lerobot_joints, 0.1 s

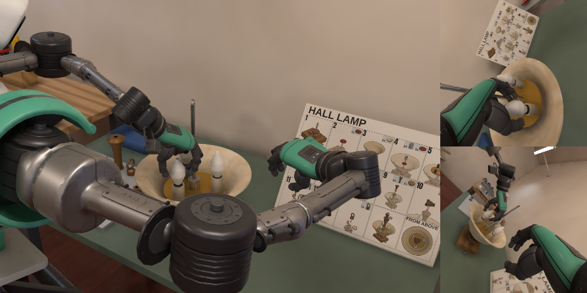R joints 83 83 -82 85 160 -69 -109, 490 -340 992, 34 47 -81, 0 87 50, 28, tips 15 25 124, 24 68 125, 6 69 125, -10 40 66, -21 39 60. L joints 96 14 -95 111 46 -88 71, 435 -76 920, 11 23 -97, -91 41 0, 44, tips 15 -17 125, 24 -76 125, 6 -76 125, -10 -41 66, -21 -39 59. Torso joints 238. Base. Camera -200 -813 1504, 64 61 -47, 69 -72 1
{"right_j1.pos": 83.0, "right_j2.pos": 83.2, "right_j3.pos": -82.5, "right_j4.pos": 85.5, "right_j5.pos": 159.7, "right_j6.pos": -69.4, "right_j7.pos": -108.5, "right_grip.pos": 29, "right_thumb_x.pos": 15.0, "right_thumb_y.pos": 25.1, "right_thumb_z.pos": 124.1, "right_index_x.pos": 23.9, "right_index_y.pos": 67.7, "right_index_z.pos": 125.1, "right_middle_x.pos": 6.2, "right_middle_y.pos": 68.5, "right_middle_z.pos": 125.3, "right_ring_x.pos": -9.7, "right_ring_y.pos": 39.9, "right_ring_z.pos": 65.9, "right_little_x.pos": -21.1, "right_little_y.pos": 38.7, "right_little_z.pos": 59.9, "left_j1.pos": 95.5, "left_j2.pos": 13.9, "left_j3.pos": -95.5, "left_j4.pos": 111.1, "left_j5.pos": 46.4, "left_j6.pos": -87.5, "left_j7.pos": 70.7, "left_grip.pos": 46, "left_thumb_x.pos": 15.1, "left_thumb_y.pos": -17.4, "left_thumb_z.pos": 124.6, "left_index_x.pos": 24.0, "left_index_y.pos": -76.4, "left_index_z.pos": 125.3, "left_middle_x.pos": 6.1, "left_middle_y.pos": -76.4, "left_middle_z.pos": 125.0, "left_ring_x.pos": -9.9, "left_ring_y.pos": -40.5, "left_ring_z.pos": 66.3, "left_little_x.pos": -21.3, "left_little_y.pos": -39.1, "left_little_z.pos": 59.4, "t1.pos": 237.8, "forward.pos": 0.0, "left.pos": 0.0, "turn_left.pos": 0.0}

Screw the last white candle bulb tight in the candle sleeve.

{"right_j1.pos": 83.0, "right_j2.pos": 83.2, "right_j3.pos": -82.5, "right_j4.pos": 85.5, "right_j5.pos": 159.7, "right_j6.pos": -69.4, "right_j7.pos": -108.5, "right_grip.pos": 30, "right_thumb_x.pos": 15.1, "right_thumb_y.pos": 24.9, "right_thumb_z.pos": 124.1, "right_index_x.pos": 23.9, "right_index_y.pos": 67.3, "right_index_z.pos": 125.0, "right_middle_x.pos": 6.2, "right_middle_y.pos": 68.6, "right_middle_z.pos": 125.3, "right_ring_x.pos": -9.7, "right_ring_y.pos": 39.9, "right_ring_z.pos": 65.8, "right_little_x.pos": -20.8, "right_little_y.pos": 38.6, "right_little_z.pos": 60.0, "left_j1.pos": 95.6, "left_j2.pos": 14.3, "left_j3.pos": -95.4, "left_j4.pos": 111.4, "left_j5.pos": 46.5, "left_j6.pos": -86.8, "left_j7.pos": 69.8, "left_grip.pos": 41, "left_thumb_x.pos": 15.2, "left_thumb_y.pos": -21.4, "left_thumb_z.pos": 124.6, "left_index_x.pos": 24.0, "left_index_y.pos": -72.4, "left_index_z.pos": 125.3, "left_middle_x.pos": 6.1, "left_middle_y.pos": -73.4, "left_middle_z.pos": 125.0, "left_ring_x.pos": -9.9, "left_ring_y.pos": -40.4, "left_ring_z.pos": 65.6, "left_little_x.pos": -20.9, "left_little_y.pos": -38.4, "left_little_z.pos": 58.7, "t1.pos": 237.7, "forward.pos": -0.1, "left.pos": 0.0, "turn_left.pos": 0.0}
